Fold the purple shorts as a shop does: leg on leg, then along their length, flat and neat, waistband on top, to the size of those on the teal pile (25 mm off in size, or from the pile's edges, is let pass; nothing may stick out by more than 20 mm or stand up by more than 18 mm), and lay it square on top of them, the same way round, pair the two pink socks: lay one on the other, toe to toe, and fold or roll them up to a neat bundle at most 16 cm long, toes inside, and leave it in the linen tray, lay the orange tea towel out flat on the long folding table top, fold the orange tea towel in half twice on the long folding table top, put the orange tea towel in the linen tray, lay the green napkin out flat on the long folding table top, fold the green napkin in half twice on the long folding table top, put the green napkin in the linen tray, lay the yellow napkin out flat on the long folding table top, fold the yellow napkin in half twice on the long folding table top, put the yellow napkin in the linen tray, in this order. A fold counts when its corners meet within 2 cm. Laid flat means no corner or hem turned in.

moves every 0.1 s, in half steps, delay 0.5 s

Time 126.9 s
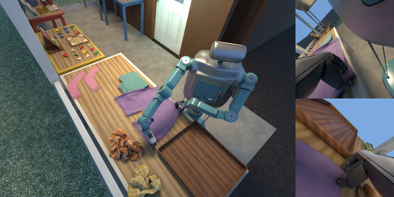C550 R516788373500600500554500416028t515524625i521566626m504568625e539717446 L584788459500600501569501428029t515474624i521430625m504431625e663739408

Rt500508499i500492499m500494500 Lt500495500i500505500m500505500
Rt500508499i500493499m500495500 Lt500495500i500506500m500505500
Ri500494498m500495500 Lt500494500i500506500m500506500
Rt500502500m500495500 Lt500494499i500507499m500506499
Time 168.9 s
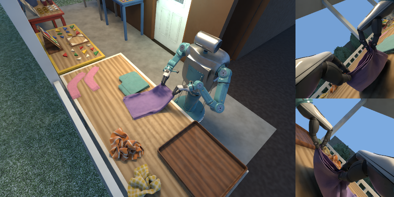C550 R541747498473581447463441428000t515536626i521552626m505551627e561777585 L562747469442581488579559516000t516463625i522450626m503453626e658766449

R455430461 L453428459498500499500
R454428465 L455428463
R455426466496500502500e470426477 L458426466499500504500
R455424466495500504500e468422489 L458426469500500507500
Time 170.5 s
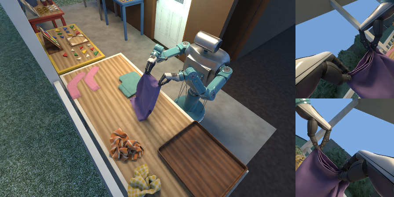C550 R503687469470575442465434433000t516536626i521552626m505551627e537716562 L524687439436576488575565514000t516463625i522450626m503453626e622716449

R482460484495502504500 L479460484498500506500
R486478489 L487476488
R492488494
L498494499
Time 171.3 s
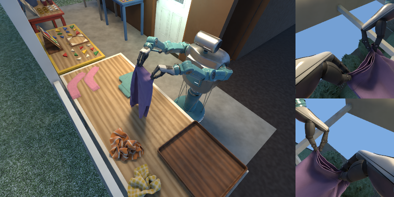C550 R491664459468570436468429438000t516537626i521552626m505551627e552685552 L512664429430570487569571513000t516463625i522450626m503453626e617683467

hold
L501500498
hold
hold
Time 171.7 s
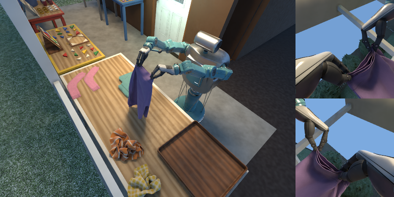C550 R491663459467570436468428438000t516537626i521552626m505551627e552684552 L511664429430570486568572513000t516463625i522450626m503453626e617682468

hold
L500498500
hold
hold
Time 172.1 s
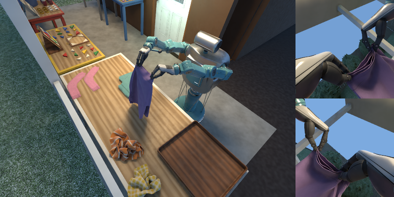C550 R491663459467570436468428438000t516537626i521552626m505551627e552685552 L511664429430570486568572513000t516463625i522450626m503453626e617682467

hold
hold
hold
hold
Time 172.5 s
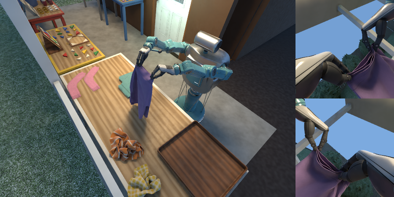C550 R491663459467570436468428438000t516537626i521552626m505551627e552685552 L512664429430570486568572513000t516463625i522450626m503453626e617681468

hold
hold
hold
hold
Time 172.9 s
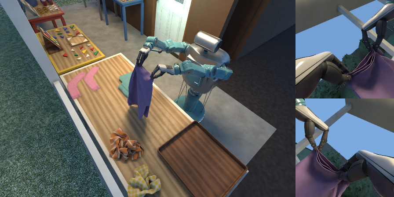C550 R491663459467570436468428438000t516537626i521552626m505551627e552685552 L512664429430570486568572513000t516463625i522450626m503453626e617681468

hold
hold
hold
hold
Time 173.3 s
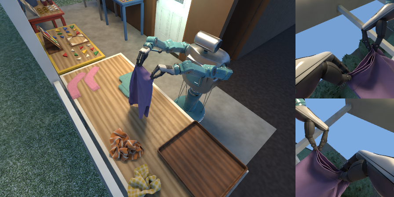C550 R491663459467570436468428438000t516537626i521552626m505551627e552685552 L512664429430570486568572513000t516463625i522450626m503453626e617681468

hold
hold
hold
hold
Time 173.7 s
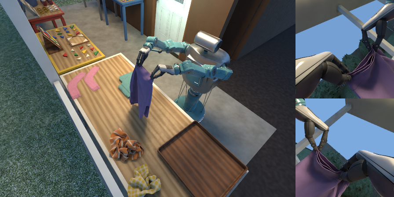C550 R491663459467570436468428438000t516537626i521552626m505551627e552685552 L512664429430570486568572513000t516463625i522450626m503453626e617681468

hold
hold
hold
hold
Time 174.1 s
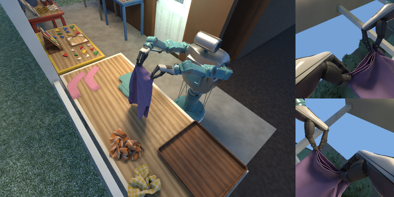C550 R491663459467570436468428438000t516537626i521552626m505551627e552685552 L512664429430570486568572513000t516463625i522450626m503453626e617681468

hold
hold
hold
hold
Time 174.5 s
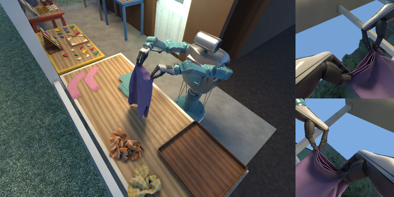C550 R491663459467570436468428438000t516537626i521552626m505551627e552685552 L512664429430570486568572513000t516463625i522450626m503453626e617681468

hold
hold
hold
hold
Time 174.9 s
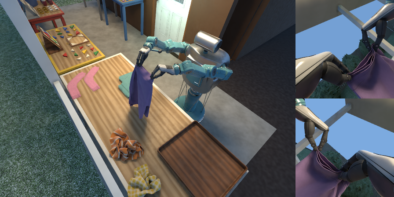C550 R491663459467570436468428438000t516537626i521552626m505551627e552685552 L512664429430570486568572513000t516463625i522450626m503453626e617681468

hold
hold
hold
hold
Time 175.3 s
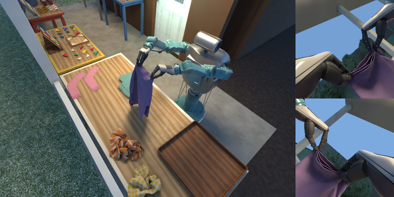C550 R491663459467570436468428438000t516537626i521552626m505551627e552685552 L512664429430570486568572513000t516463625i522450626m503453626e617681468

hold
hold
hold
hold
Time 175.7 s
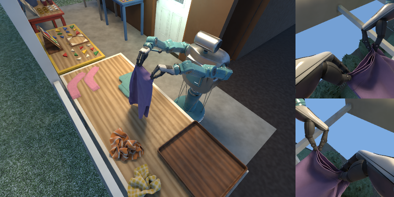C550 R491663459467570436468428438000t516537626i521552626m505551627e552685552 L512664429430570486568572513000t516463625i522450626m503453626e617681468

hold
hold
hold
hold
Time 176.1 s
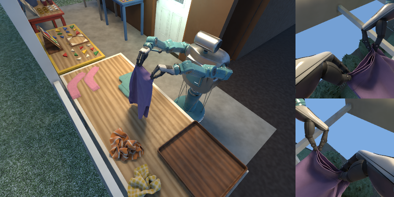C550 R491663459467570436468428438000t516537626i521552626m505551627e552685552 L512664429430570486568572513000t516463625i522450626m503453626e617681468

hold
hold
hold
hold
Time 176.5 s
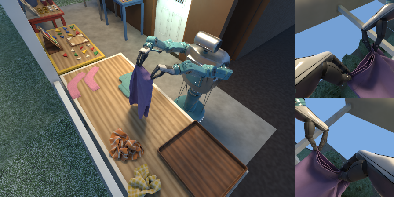C550 R491663459467570436468428438000t516537626i521552626m505551627e552685552 L512664429430570486568572513000t516463625i522450626m503453626e617681468

hold
hold
hold
hold
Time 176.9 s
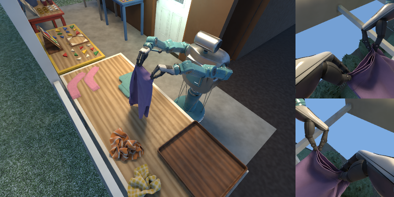C550 R491663459467570436468428438000t516537626i521552626m505551627e552685552 L512664429430570486568572513000t516463625i522450626m503453626e617681468

hold
hold
hold
hold
hold
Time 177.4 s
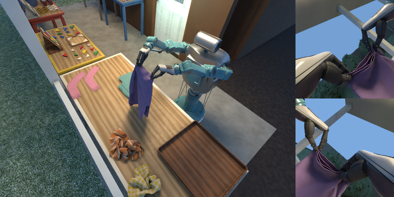C550 R491663459467570436468428438000t516537626i521552626m505551627e552685552 L512664429430570486568572513000t516463625i522450626m503453626e617681468

hold
hold
hold
hold
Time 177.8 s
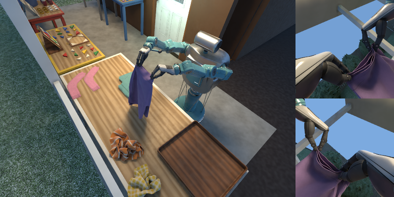C550 R491663459467570436468428438000t516537626i521552626m505551627e552685552 L512664429430570486568572513000t516463625i522450626m503453626e617681468

hold
hold
hold
hold
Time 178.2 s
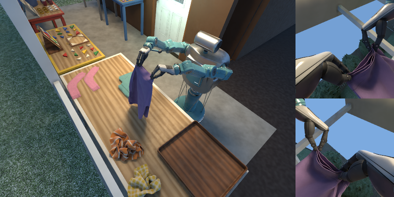C550 R491663459467570436468428438000t516537626i521552626m505551627e552685552 L512664429430570486568572513000t516463625i522450626m503453626e617681468

hold
hold
hold
hold
hold
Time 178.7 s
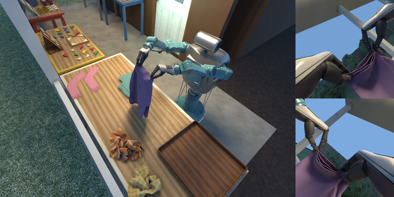C550 R491663459467570436468428438000t516537626i521552626m505551627e552685552 L512664429430570486568572513000t516463625i522450626m503453626e617681468

hold
hold
hold
hold
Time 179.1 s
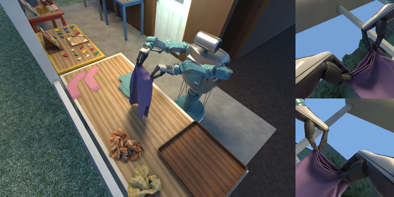C550 R491663459467570436468428438000t516537626i521552626m505551627e552685552 L512664429430570486568572513000t516463625i522450626m503453626e617681468

hold
hold
hold
hold
hold
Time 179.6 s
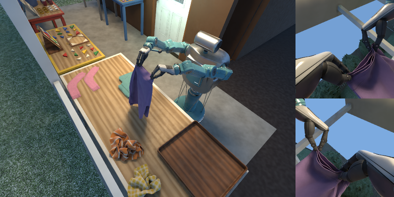C550 R491663459467570436468428438000t516537626i521552626m505551627e552685552 L512664429430570486568572513000t516463625i522450626m503453626e617681468

R505496514498500499500 L506492512497500498500e499520482
R510494527498500496500 L512486527495500494500
R513496542499500492500e448546536 L515486544496500489500
R519488552499498492500 L520476553495498486500
R527486558499498492500 L527472560494498485500
R523490555498498489500 L524476558494500485500
R520490553500498487500 L522476554494500485500m502512493
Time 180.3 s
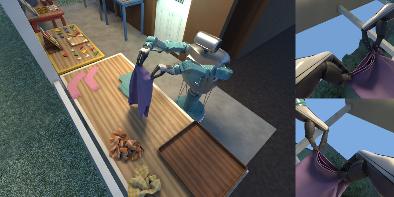C550 R492663460467569436468428439000t516537626i521552626m505551627e547690554 L513662431430570485569571512000t516463625i522450626m503453626e617685465

R522488554500498487500 L525474556492500484500
R524486558498498489500 L525472559492500484500
R522488554500500490500 L522474554494500485500
R516494542500500493500 L516480542494500488500
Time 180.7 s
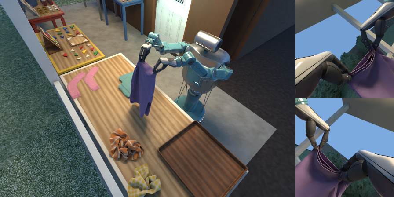C550 R496661471472570435464429439000t516537626i521552626m505551627e539697562 L517658442438576481576565511000t516463625i522450626m503453626e618684464

R511494528499498494500 L513486530496500492500
R505498516 L508492513
R501498506 L503496502
hold
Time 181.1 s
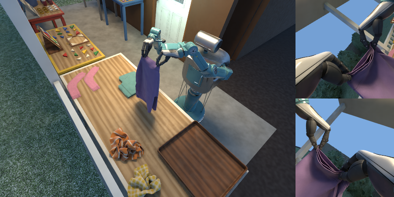C550 R501659482478572434459432440000t515537626i521552626m505551627e535700568 L522653453446581477582557507000t516463625i522450626m505452626e619677469

hold
hold
hold
B502495500
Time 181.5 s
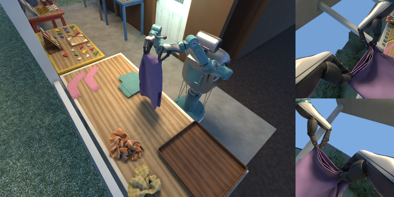C550 R503658487481572433457433440000t515537626i521552626m505551627e534701570 L524651458450583475585553506000t516463625i522450626m505452626e619675472

B506487500
B510477500
B515467500
B518458500
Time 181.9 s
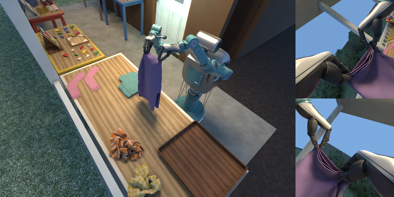C550 R503658487481572433457433440000t515537626i521552626m505551627e534701570 L524651458450583475585553506000t516463625i522450626m505452626e619675472

B521452500
B523446501
B525442501
B526440500
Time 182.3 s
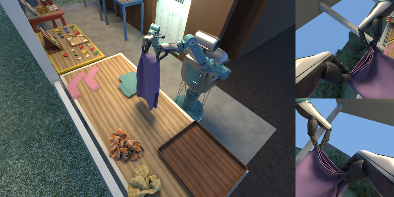C550 R497658491481572434457433439000t515537626i521552626m505551627e525701575 L518651462450583476585553506000t516463625i522450626m505452626e610675477

B527440500
B526441500
B525443500
B523448500
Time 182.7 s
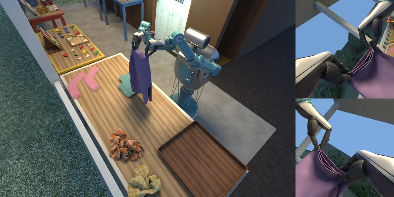C550 R476658502481572434457433439000t515537626i521552626m505551627e503701587 L497651473450583475585553506000t516463625i522450626m505452626e588675489

B520454500
B517461500
B513470500
B509479500
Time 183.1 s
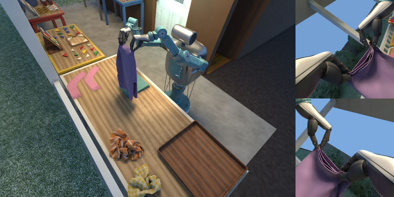C550 R450658516481572434457433439000t515537626i521552626m505551627e479701601 L472651487450583475585553506000t516463625i522450626m505452626e563675503

B505489500
hold
hold
hold
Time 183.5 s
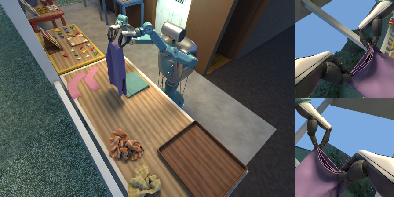C550 R432658527481572433457433440000t515537626i521552626m505551627e462700611 L453651498450583475585553506000t516463625i522450626m505452626e547675513

hold
hold
hold
hold
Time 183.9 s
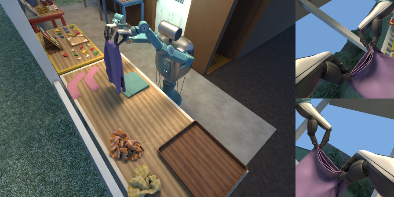C550 R428658529481572433457433439000t515537626i521552626m505551627e459700612 L449651500450583475585553506000t516463625i522450626m505452626e544675514

R500500500 L500500500
hold
hold
hold
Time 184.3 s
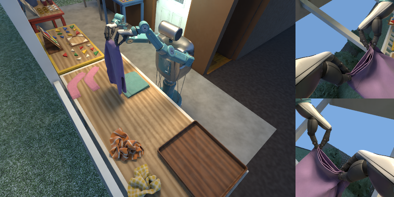C550 R428658529481572433457433439000t515537626i521552626m505551627e459701612 L450651500450583475585553506000t516463625i522450626m505452626e544675514

L502498501
hold
hold
hold
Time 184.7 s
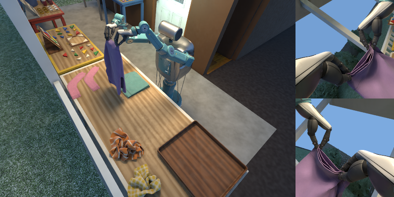C550 R428658529481572434457433440000t515537626i521552626m505551627e459701612 L449651500450583475585553506000t516463625i522450626m505452626e544675514

hold
hold
hold
hold
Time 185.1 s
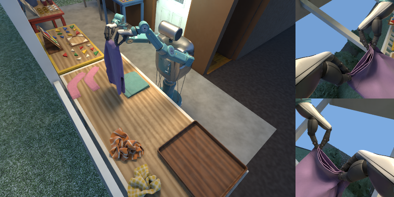C550 R428658528481572434457433440000t515537626i521552626m505551627e459701612 L449651500450583475585553506000t516463625i522450626m505452626e544675514

hold
hold
hold
hold
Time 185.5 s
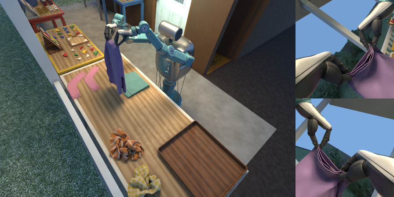C550 R428658528481572434457433440000t515537626i521552626m505551627e459701612 L449651500450583475585553506000t516463625i522450626m505452626e544675514

hold
hold
hold
hold
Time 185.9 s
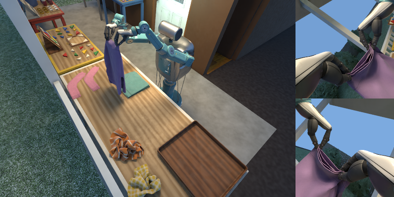C550 R428658528481572434457433440000t515537626i521552626m505551627e459701612 L449651500450583475585553506000t516463625i522450626m505452626e544675514

hold
hold
hold
hold
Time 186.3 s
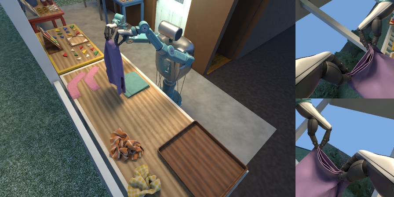C550 R428658528481572434457433440000t515537626i521552626m505551627e459701612 L449651500450583475585553506000t516463625i522450626m505452626e544675514

hold
hold
hold
hold
hold
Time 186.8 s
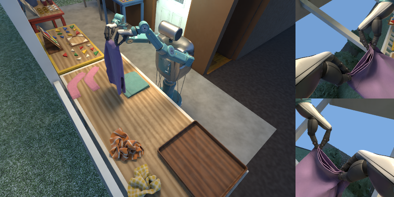C550 R428658528481572434457433440000t515537626i521552626m505551627e459701612 L449651500450583475585553506000t516463625i522450626m505452626e544675514

R509502512500502500500 L506504509500502500500
R518506523502504501500 L513508520502504501500
R526510535502506501500 L520514527502506501500
R531510538503508500500 L524516531502508501500
R534514541504508501500 L528518533504508501500
R537518541504508501500 L529520534504508501500
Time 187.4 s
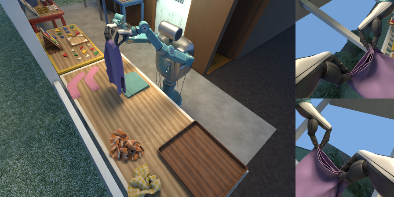C550 R428658529481572434457433440000t515537626i521552626m505551627e459701612 L449651500450583475585553506000t516463625i522450626m505452626e544676513

R537520538504508501500 L529522532503508500500
R536520535503508500500 L528524529503508500500
R534520531504508501500 L530524527503508500500
R535520527504506501500 L530524527503506500500
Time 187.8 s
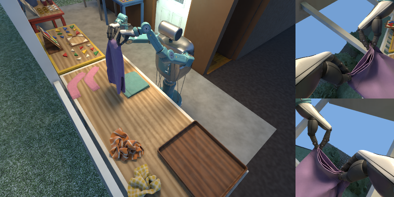C550 R434660536478573435454434441000t515537626i521552626m505551627e457705617 L453654506448583478584554503000t516463625i522450626m505452626e544683505

R535522524506502499500 L529526524502504497500
R534526521510498497500 L530530520504500495500
R534528518510496497500 L532532517505498494500e517510478
R534528515510498497500 L534534515503498492500e526504472
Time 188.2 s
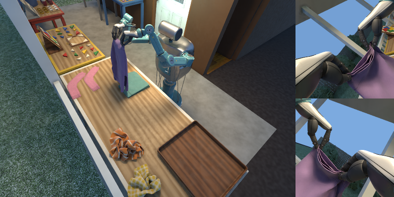C550 R441664544473574438451434443000t515537626i521552626m505551627e455709621 L459659513446583483584554500000t516463625i522450626m505452626e545690500

R535530514510498497500 L536534515503498492500
R532534511510498497500 L535538514503498492500
R530536510510496497500 L533538512503498492500
R534538511510496497500 L535540514503498492500
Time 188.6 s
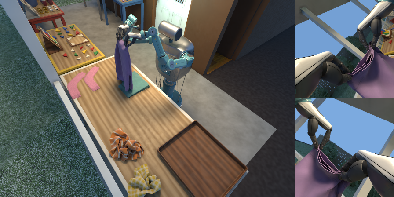C550 R448670548473577442450437440000t515537626i521552626m505551627e454711623 L466665518447584486585553499000t516463625i522450626m505452626e547694495

R534536511510498497500e496502515 L536542512505498494500
R531536508510498497500e494494525 L534542511505498494500
R531538508510496497500e493492530 L533542510503498492500
R532538507510496497500e496490529 L534540508503498492500
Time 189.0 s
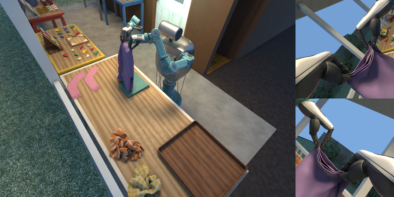C550 R455677551475581447450442436000t515537626i521552626m505551627e454713624 L473673520452586487587549502000t516463625i522450626m505452626e550698491

R532536507508498496500e497488528 L536538509502498494500
R536536509508498496500e498486526 L539538512502496494500
R533538512511496496500e498484523 L536538515504496491500e518504486
R530534513514496495500e499482522 L535536514504496491500e526490482
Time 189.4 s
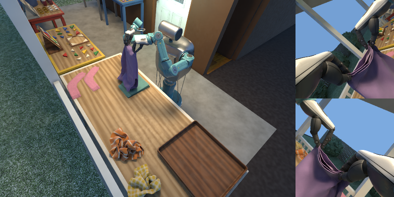C550 R462685553477584452450447431000t515536626i521552626m505551627e453713628 L480682523455589488589545505000t516463625i522450626m505452626e552703488

R532534511514496495500 L536536512503496490500e532486481
R534532511514496495500e501484508 L537538511504498488500e530486483
R533534510514496495500e500482510 L534538511504496488500e530486483
R530534510514496495500 L534536511504496488500e528484486
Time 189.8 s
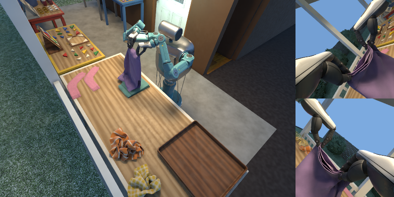C550 R469693555480588456451452427000t515536626i521552626m505551627e452711634 L488690525459591489591542508000t516463625i522450626m505452626e555706485

R530532510514496495500e502484504 L536534512506496489500e528482486
R532532511514496495500e501480506 L538534513506496489500e530482487
R532532511514496495500 L534536511504496488500e527480490
R530530510514496495500e503482500 L532534511504496488500e526482492
